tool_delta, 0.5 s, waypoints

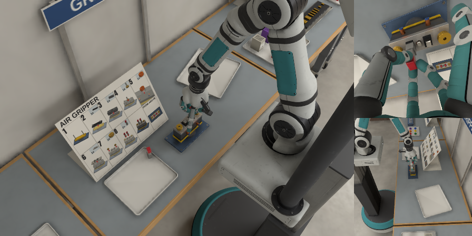R 66 1062 799, -8 99 7, -90 -11 43, 14, tips 0 -14 145, 89 -29 145, 7 11 145, -11 15 147, -89 -29 146. Base. Camera 1217, 0 81 58, 100 -1 0

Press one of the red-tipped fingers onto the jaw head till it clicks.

R501499504500500500503t500498500i500500500m502502500r500501500l500500500
